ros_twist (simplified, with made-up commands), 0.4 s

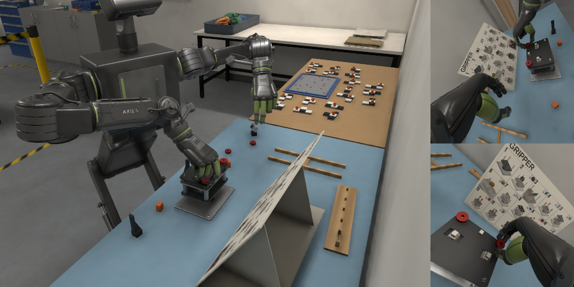R 434 0 130, 0 0 -100, 90 44 0, 17, tips 15 31 124, 24 63 125, 6 63 125, -10 40 57, -21 40 52. L 365 271 214, 1 0 -100, -80 60 0, 30, tips 16 -24 124, 23 -69 126, 6 -69 126, -9 -40 66, -21 -39 60. Base. Camera 1053 -429 673, -69 52 -50, 61 79 -2

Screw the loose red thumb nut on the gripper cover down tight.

right_twist: {linear: {x: 0.000, y: 0.003, z: 0.000}, angular: {x: 0.02, y: -0.02, z: -1.94}}
right_gripper: {position: 0.002}
right_thumb: {thumb_x: 0.000, thumb_y: 0.000, thumb_z: 0.000}
right_index: {index_x: 0.000, index_y: 0.000, index_z: 0.000}
right_middle: {middle_x: 0.000, middle_y: 0.000, middle_z: 0.000}
right_ring: {ring_x: 0.001, ring_y: 0.006, ring_z: -0.002}
right_little: {little_x: -0.001, little_y: 0.002, little_z: -0.002}
left_twist: {linear: {x: 0.000, y: 0.000, z: 0.000}, angular: {x: 0.00, y: 0.00, z: 0.00}}
left_gripper: {position: 0.029}
left_thumb: {thumb_x: 0.000, thumb_y: 0.000, thumb_z: 0.000}
left_index: {index_x: 0.000, index_y: 0.000, index_z: 0.000}
left_middle: {middle_x: 0.000, middle_y: 0.000, middle_z: 0.000}
left_ring: {ring_x: 0.000, ring_y: 0.000, ring_z: 0.000}
left_little: {little_x: 0.000, little_y: 0.000, little_z: 0.000}
cmd_vel: {linear: {x: 0.000, y: 0.000}, angular: {z: 0.000}}
